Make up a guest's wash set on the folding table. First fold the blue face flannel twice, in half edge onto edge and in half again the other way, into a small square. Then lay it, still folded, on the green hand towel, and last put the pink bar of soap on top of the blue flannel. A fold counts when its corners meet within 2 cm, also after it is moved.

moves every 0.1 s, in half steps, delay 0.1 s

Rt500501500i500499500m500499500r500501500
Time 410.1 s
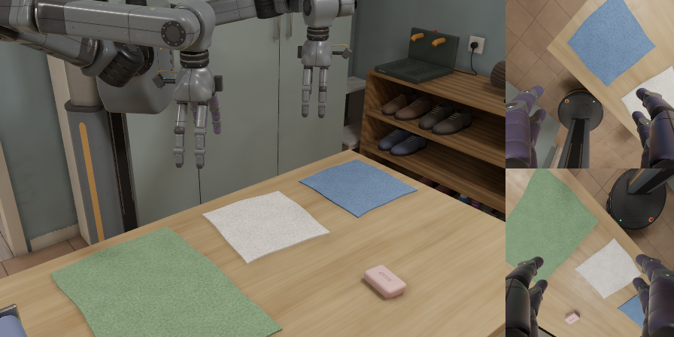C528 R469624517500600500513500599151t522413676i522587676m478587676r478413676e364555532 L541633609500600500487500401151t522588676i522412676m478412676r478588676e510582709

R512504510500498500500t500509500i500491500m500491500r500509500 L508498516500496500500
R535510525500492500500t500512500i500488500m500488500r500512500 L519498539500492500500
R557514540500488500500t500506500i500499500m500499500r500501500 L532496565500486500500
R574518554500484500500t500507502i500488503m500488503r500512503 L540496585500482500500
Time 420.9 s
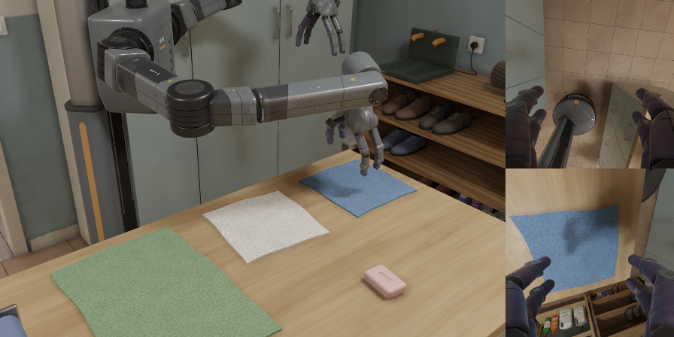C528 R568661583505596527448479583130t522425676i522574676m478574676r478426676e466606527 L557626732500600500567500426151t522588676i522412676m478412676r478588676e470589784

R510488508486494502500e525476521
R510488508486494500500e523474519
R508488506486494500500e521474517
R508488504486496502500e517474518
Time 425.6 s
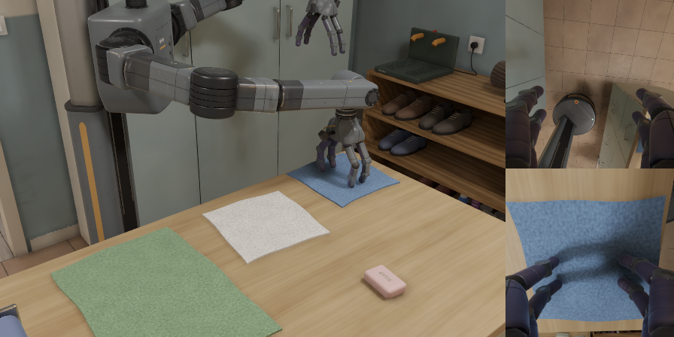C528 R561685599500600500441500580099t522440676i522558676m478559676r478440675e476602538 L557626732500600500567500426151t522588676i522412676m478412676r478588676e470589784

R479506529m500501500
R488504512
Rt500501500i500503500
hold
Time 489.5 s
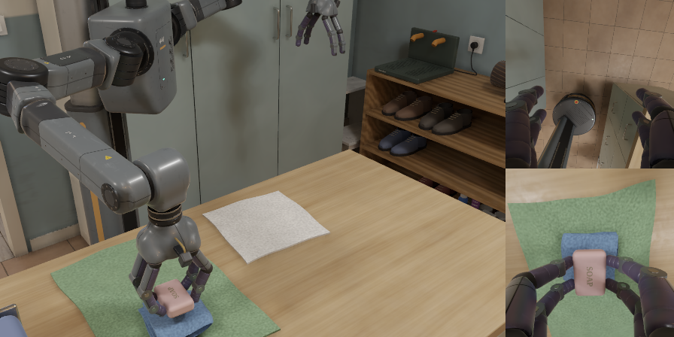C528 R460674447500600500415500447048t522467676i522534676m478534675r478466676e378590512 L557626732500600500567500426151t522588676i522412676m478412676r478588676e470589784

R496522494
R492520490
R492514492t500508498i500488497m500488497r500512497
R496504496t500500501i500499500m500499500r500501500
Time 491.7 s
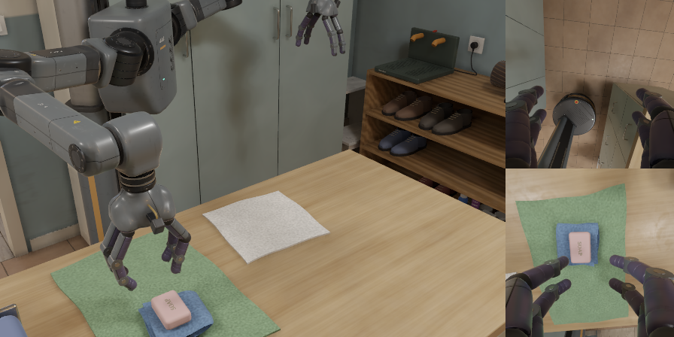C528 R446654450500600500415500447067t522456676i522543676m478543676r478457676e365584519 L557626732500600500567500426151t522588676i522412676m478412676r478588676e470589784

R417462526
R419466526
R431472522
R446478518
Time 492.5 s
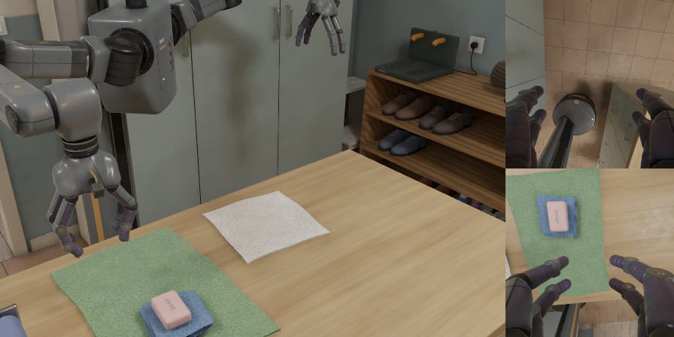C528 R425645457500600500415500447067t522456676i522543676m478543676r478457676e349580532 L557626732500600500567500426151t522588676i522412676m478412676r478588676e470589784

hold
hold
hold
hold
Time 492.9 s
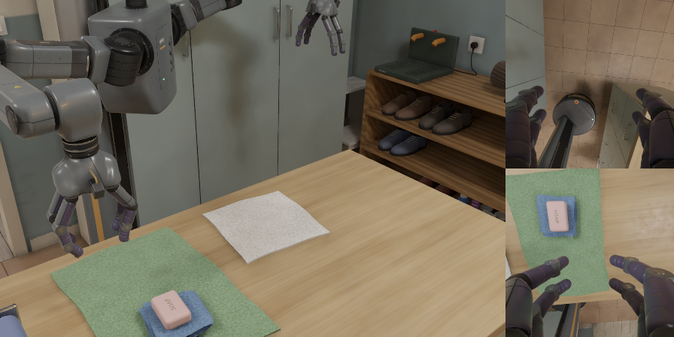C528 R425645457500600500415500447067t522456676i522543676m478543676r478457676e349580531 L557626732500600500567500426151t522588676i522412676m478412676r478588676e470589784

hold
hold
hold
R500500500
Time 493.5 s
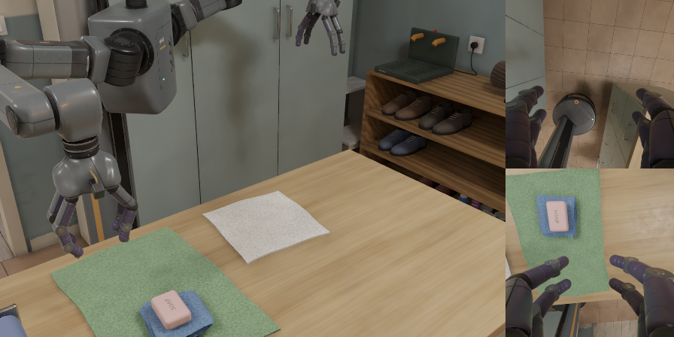C528 R425645457500600500415500447067t522456676i522543676m478543676r478457676e349580531 L557626732500600500567500426151t522588676i522412676m478412676r478588676e470589784

done
